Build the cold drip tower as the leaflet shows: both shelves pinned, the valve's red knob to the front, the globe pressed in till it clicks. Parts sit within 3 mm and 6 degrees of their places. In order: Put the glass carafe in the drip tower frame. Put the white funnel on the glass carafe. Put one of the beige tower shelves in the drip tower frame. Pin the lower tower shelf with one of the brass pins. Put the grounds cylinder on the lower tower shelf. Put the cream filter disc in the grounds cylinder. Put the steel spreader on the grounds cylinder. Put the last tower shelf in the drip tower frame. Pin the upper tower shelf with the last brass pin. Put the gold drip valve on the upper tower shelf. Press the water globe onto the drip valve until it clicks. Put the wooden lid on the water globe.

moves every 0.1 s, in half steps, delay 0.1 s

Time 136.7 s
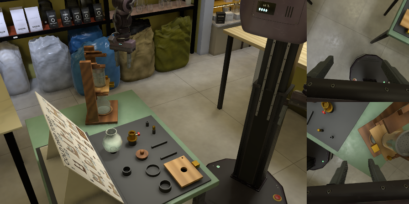C534 R471650544496600492407499537047e522540589 L628655434478594474423500564110e719593490

R562530430486518508500
R564538426486518508500
R566538422486518508500
R564534420486518508500
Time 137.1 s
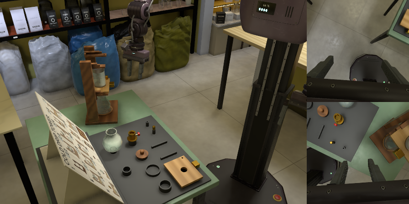C534 R486658527488598483414498550045e522542589 L628655434478594474423500564110e719593490

R564532420486516508500
R566534424486516510500
R566534428486518510500
R566534430488516508500
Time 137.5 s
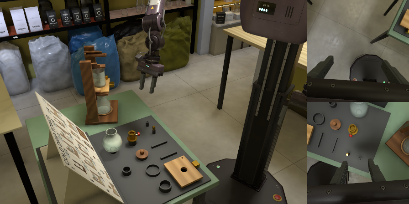C534 R498665512481595476420499560045e518548585 L628655434478594474423500564110e719593490

R566534432490514508500
R564532434490514510500
R564532434490514510500e482570450
R564534434492512510500
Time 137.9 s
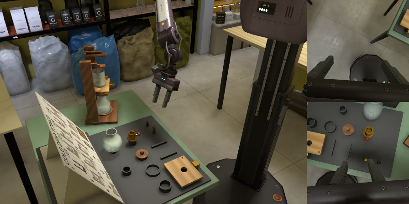C534 R514673495470591471429499571045e512565574 L628655434478594474423500564110e719593490

R562532434492510510500
R564534438492512510500
R564532438492512510500
R562530436492512510500
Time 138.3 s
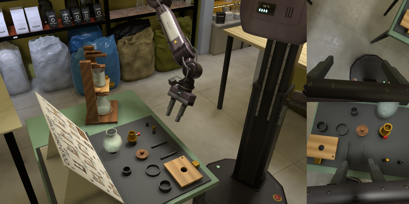C534 R526680483462587469435499576045e512579564 L628655433478594474423500564110e719593489

R562532436492512510500e518568406
R560532436492512510500
R554530438492510510500
R550532442492510508500
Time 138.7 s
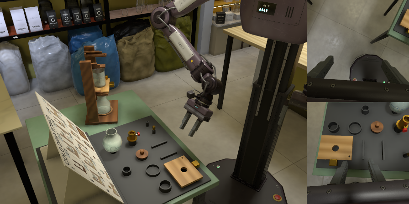C534 R539688468453582468443499582045e517594544 L628655434478594474423500564110e719593490

R540530450494508506500
R534530458496508506500
R526530464496506504500
R518528472498504502500
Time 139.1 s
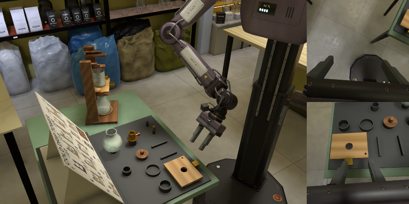C534 R549696456446578468449500586045e528606526 L628655433478594474423499564110e719593490

R508524480498504502500
R506518486
R504512492
R502508496
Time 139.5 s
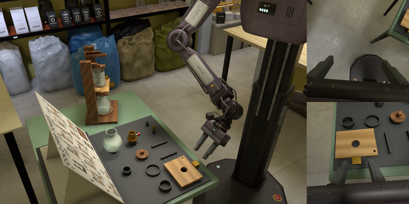C534 R551700452444577469451500587045e532608524 L628655433478594474423499564110e719593490

R500504498
hold
hold
hold
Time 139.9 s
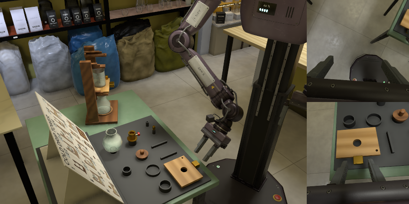C534 R551702451444577468451500587045e533609523 L628655433478594474423499564110e719593490

hold
hold
R498500504
hold
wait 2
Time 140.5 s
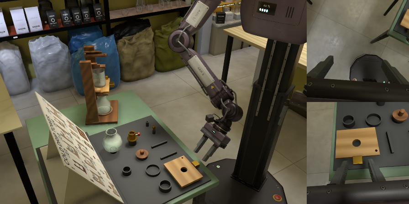C534 R550702451444577468451500587045e533609524 L628655433478594474423499564110e719593490

R498500500
R496504500
R496510500
R498514500
R496518498
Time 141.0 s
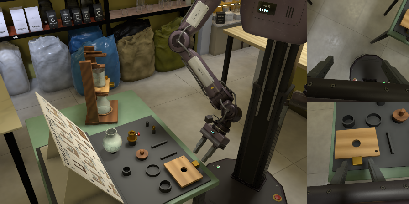C534 R550703451444577468451500587045e534609524 L628655433478594474423499564110e719593490

R494522496500502500500
R492520496
R492518498
R494516498e506500492
